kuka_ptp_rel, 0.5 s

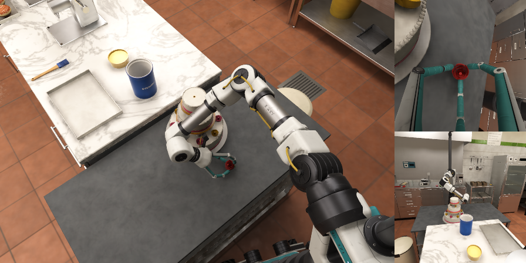R joints 28 85 -64 93 -86 98 74, 146 -484 33, -70 9 -71, -23 91 35, 41, tips 0 -26 199, 24 14 199, -23 14 199. Torso joints 441. Base. Camera 398 22 1258, -12 -50 -86, -96 28 -3

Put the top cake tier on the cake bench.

PTP_REL {A1 2.88, A2 9.71, A3 3.71, A4 8.23, A5 3.12, A6 1.47, A7 -3.30}
GRIP(67.5)
SET_thumb({thumb_x 0.0, thumb_y -15.4, thumb_z 0.1})
SET_index({index_x 13.0, index_y 7.4, index_z 0.2})
SET_middle({middle_x -13.4, middle_y 6.9, middle_z 0.2})
